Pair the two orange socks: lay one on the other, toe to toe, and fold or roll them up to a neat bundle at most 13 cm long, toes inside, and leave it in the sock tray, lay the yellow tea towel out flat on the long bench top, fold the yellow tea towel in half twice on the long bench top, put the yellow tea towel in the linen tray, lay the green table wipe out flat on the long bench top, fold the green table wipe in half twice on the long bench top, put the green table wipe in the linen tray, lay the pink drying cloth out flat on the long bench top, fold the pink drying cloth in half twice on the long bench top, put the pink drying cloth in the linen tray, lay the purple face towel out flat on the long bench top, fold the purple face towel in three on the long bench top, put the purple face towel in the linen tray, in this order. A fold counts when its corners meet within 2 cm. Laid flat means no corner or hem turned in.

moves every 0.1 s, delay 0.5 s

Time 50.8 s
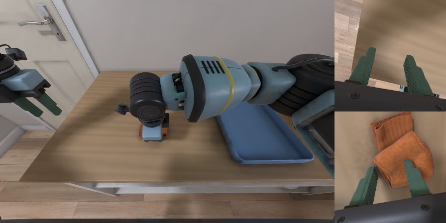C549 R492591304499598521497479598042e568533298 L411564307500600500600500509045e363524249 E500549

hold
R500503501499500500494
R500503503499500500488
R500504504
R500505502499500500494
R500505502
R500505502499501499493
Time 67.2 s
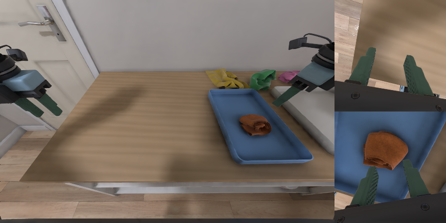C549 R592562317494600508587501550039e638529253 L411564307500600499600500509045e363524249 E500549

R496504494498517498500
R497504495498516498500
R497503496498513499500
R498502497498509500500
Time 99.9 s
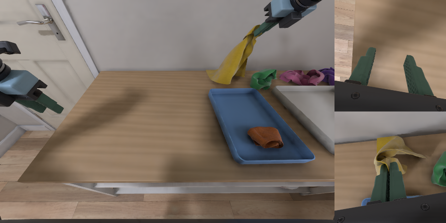C549 R586526380490572568599500515002e615514276 L415561309502598522600500492045e360526243 E500549

R472461500510496502500 L509498500510509498500
R467467498508496501500 L509499500509509497500
R465470495506495501500 L509498500508508496504
R462474492504495502500e485486502 L509497500508508497500
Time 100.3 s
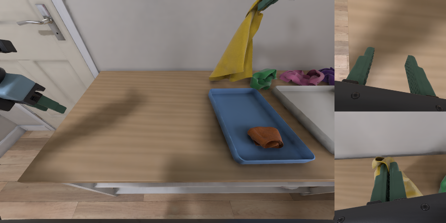C549 R577505380484560578598500520002e612509276 L418561309507594534598499481049e359528239 E500549

R462477491503496502500 L509497499507508497500
R460479489503496501500 L509497499507507497500
R458482488504496501500e485497508 L510497500507507497500
R458487486504495501500 L510498500507508497500
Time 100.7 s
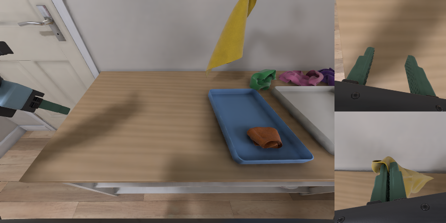C549 R565492380478551583597499526002e607505278 L422561309515589544595499469049e357530234 E500549

R458492486503495501500 L510498500507508496503
R458496483502495501500 L510498500507508496500
R458499480501495500500 L510497501507508496500
R461500478501495500500e489501506 L511497501506507496500
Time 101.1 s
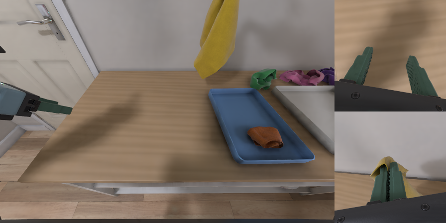C549 R548482376472546584595500532002e600500279 L426559309524583551591499459053e356532230 E500549

R461500477500495500500 L511497500505506496500
R462500475500496500500 L510497500505506496500
R463499472500496500500 L509497500505506496504
R464499471500496500500e486500506 L509497500505506496500
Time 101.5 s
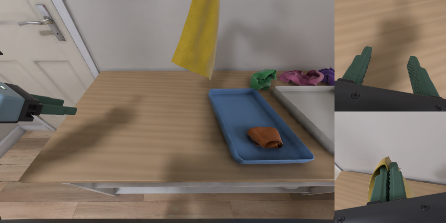C549 R528479368465542584592499539002e595499281 L431558309536574556585499447056e355534226 E500549

R466499471500495500500 L509498500505506496500
R474501478 L507499500504505497500
R483501485499498500500 L505499500502503498500
R491500492 L503499500501502499500
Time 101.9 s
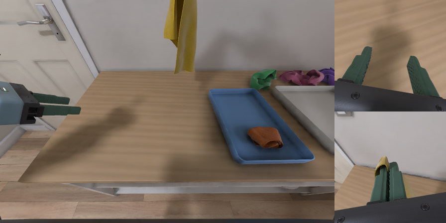C549 R513479358461542582590499544002e590498283 L435556309544568558580499440056e355535225 E500549

R497500498500499500500 L501500500
hold
hold
hold
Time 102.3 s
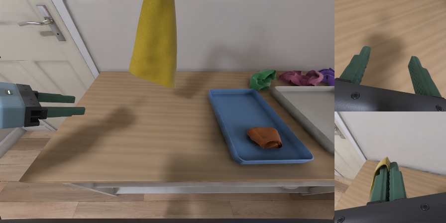C549 R501479348457542580588499548002e586498285 L438556309552562558575499434060e355536224 E500549

hold
hold
hold
hold
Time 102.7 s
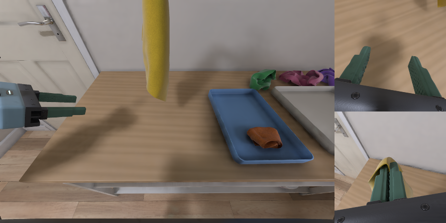C549 R499479347456542579587499549002e585498285 L438556309553562558574499433060e355536223 E500549

hold
hold
hold
hold
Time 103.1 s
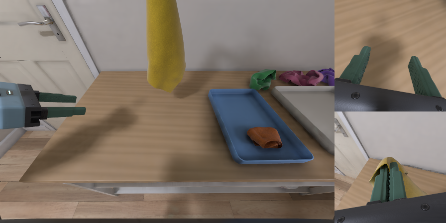C549 R499479347456542579587499549002e585498285 L438556309553562558574499433060e355536223 E500549

hold
hold
hold
hold
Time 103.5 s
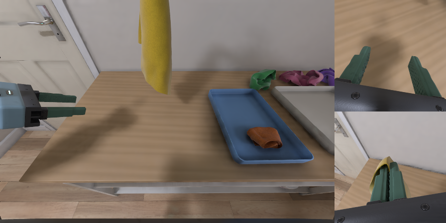C549 R499479347456542579587499549002e585498285 L438556309553562558574499433060e355536223 E500549

hold
hold
hold
hold
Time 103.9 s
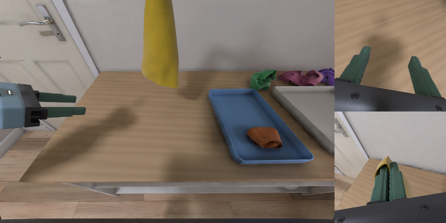C549 R499479347456542579587499549002e585498285 L438556309553562558574499433060e355536223 E500549

hold
hold
hold
hold
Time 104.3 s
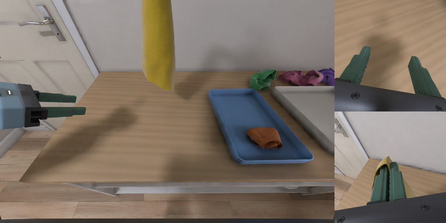C549 R499479347456542579587499549002e585498285 L438556309553562558574499433060e355536223 E500549

hold
hold
hold
hold
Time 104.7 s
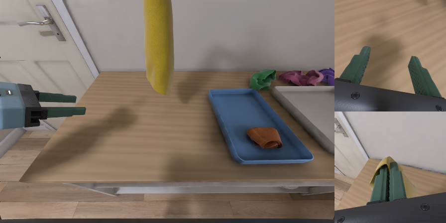C549 R499479347456542579587499549002e585498285 L438556309553562558574499433060e355536223 E500549

hold
hold
hold
hold
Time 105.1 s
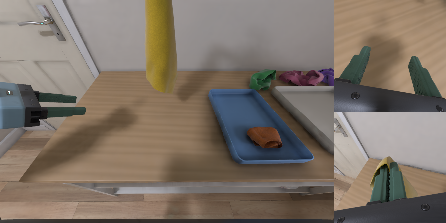C549 R499479347456542579587499549002e585498285 L438556309553562558574499433060e355536223 E500549

hold
hold
hold
hold
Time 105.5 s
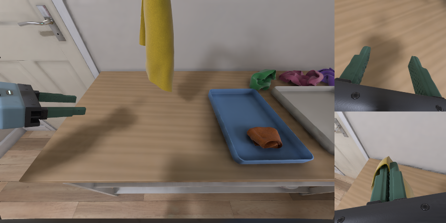C549 R499479347456542579587499549002e585498285 L438556309553562558574499433060e355536223 E500549

hold
hold
hold
hold
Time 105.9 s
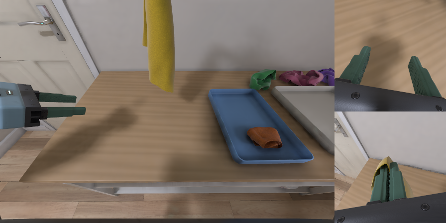C549 R499479347456542579587499549002e585498285 L438556309553562558574499433060e355536223 E500549

hold
hold
hold
hold
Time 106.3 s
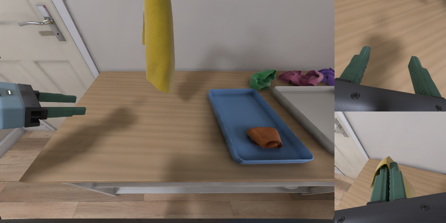C549 R499479347456542579587499549002e585498285 L438556309553562558574499433060e355536223 E500549

hold
hold
hold
hold
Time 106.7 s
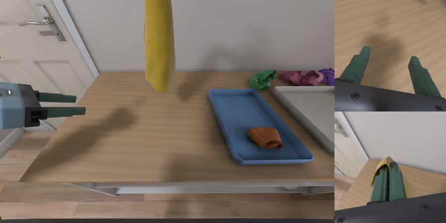C549 R499479347456542579587499549002e585498285 L438556309553562558574499433060e355536223 E500549

hold
hold
hold
hold
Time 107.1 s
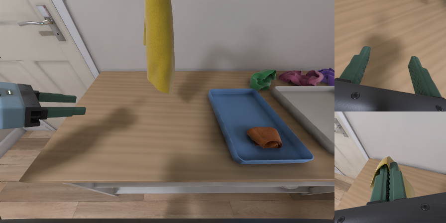C549 R499479347456542579587499549002e585498285 L438556309553562558574499433060e355536223 E500549

hold
hold
hold
hold
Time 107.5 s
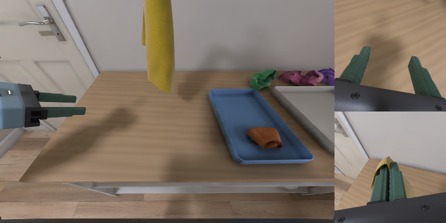C549 R499479347456542579587499549002e585498285 L438556309553562558574499433060e355536223 E500549

hold
hold
hold
hold
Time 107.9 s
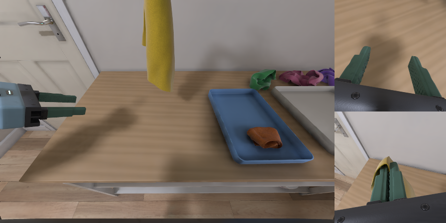C549 R499479347456542579587499549002e585498285 L438556309553562558574499433060e355536223 E500549

hold
hold
hold
hold
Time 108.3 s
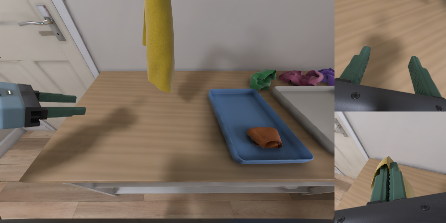C549 R499479347456542579587499549002e585498285 L438556309553562558574499433060e355536223 E500549

hold
hold
hold
hold
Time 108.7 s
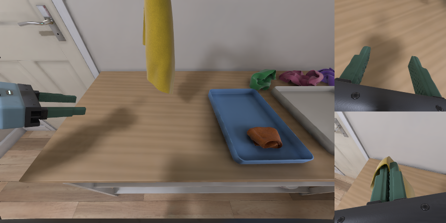C549 R499479347456542579587499549002e585498285 L438556309553562558574499433060e355536223 E500549

hold
hold
hold
hold
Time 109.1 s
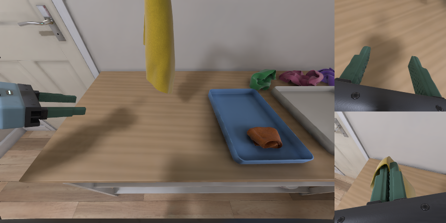C549 R499479347456542579587499549002e585498285 L438556309553562558574499433060e355536223 E500549

hold
hold
hold
hold
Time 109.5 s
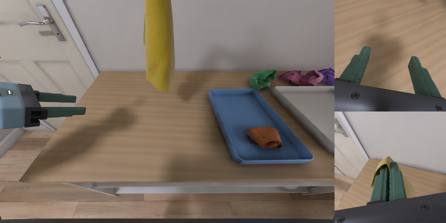C549 R499479347456542579587499549002e585498285 L438556309553562558574499433060e355536223 E500549

hold
hold
hold
R499500499500497500500 L502499503501501499500
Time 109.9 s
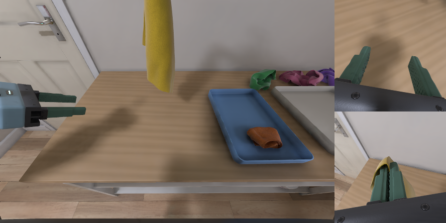C549 R499479347456542579587499549002e585498285 L438556309553562558574499433060e355536223 E500549

R499500499500493500500 L503498507501503499500
R500500499500490500500 L505497510501505498500
R500501498500488500500 L508496512502507497504
R499500498500487501500 L508496512502507497500
R499499498500487501500 L508496511502507497500
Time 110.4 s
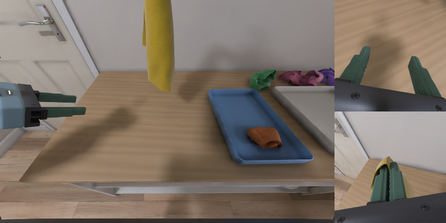C549 R499479347455542579587499550002e585499285 L438556309553562558574499433060e355536224 E500549

R499500498500487500500 L508495511502507496500
R499500497500487500500 L508495511502507496500
R499501498500488500500 L507495512502507497500
R499500498500488500500 L507495512503507497505
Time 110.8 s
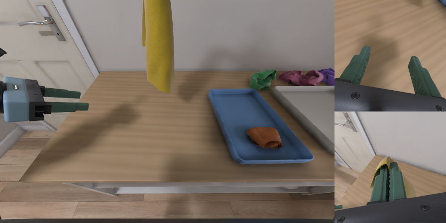C549 R499480346444542571578499562002e588503286 L441554314560558555568498427064e356535229 E500549

R499500497500487500500 L507496512502506497500
R500500497500487500500 L507496512502506497500
R500500498500487500500 L508495512502507497500
R500500498500487500500 L508496512502507497500
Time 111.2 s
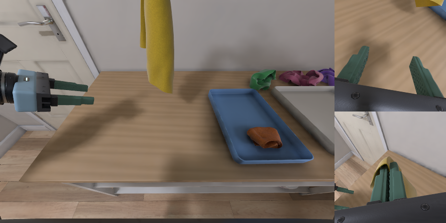C549 R499479345431542559565500576002e589507288 L444552318568554550560497420064e357534234 E500549

R500501497500487500500 L507496511502507496500
R501501497500487500500 L506495511502507496506
R501500497500487500500 L507495512502507497500
R501500497500488500500 L508495512503507497500
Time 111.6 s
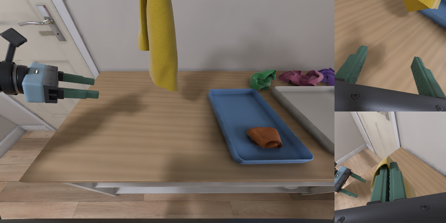C549 R499479344420542543547499588002e587510290 L448550324576548543550497414069e359534240 E500549

R501500497500488500500 L507496512502506497500
R501499498499488500500 L506495511502506497500
R500499498499490500500 L505497508502505498500
R500499498500494500500 L503498506501503498500
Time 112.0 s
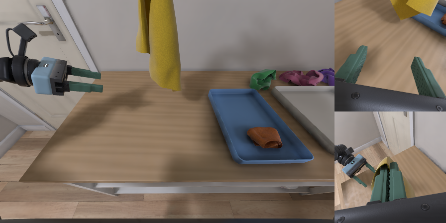C549 R499480342413542527529499596002e584512291 L451548329583543536541498409075e361534247 E500549

R500500499500497500500
L501499500
hold
hold
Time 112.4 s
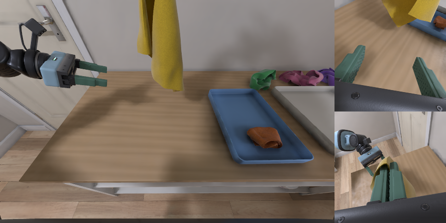C549 R500479342410542513514500599002e579511292 L454546333587539530533499406075e364536254 E500549

hold
hold
hold
hold
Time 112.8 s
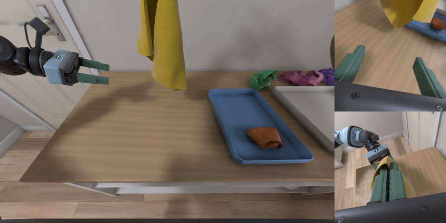C549 R500479341410542509510500600002e578511292 L454546334588538528531499405075e365536254 E500549

hold
hold
hold
hold
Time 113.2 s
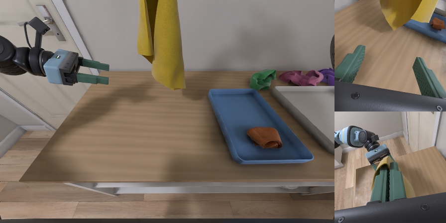C549 R500479341410542509510500600002e578511292 L454546334588538529531499405075e365536254 E500549

hold
hold
hold
hold
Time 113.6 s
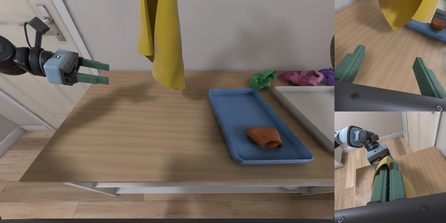C549 R500479341410542509510500600002e578511292 L454546334588538529531499405075e365536254 E500549

hold
hold
hold
hold
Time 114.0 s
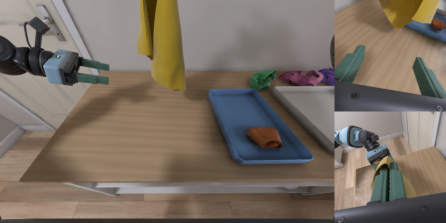C549 R500479341410542509510500600002e578511292 L454546334588538529531499405075e365536254 E500549

hold
hold
hold
hold
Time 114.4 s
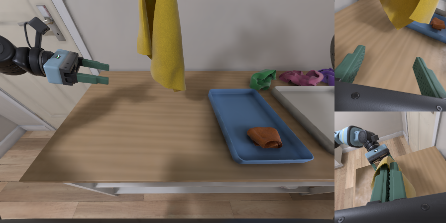C549 R500479341410542509510500600002e578511292 L454546334588538529531499405075e365536254 E500549

hold
hold
hold
hold
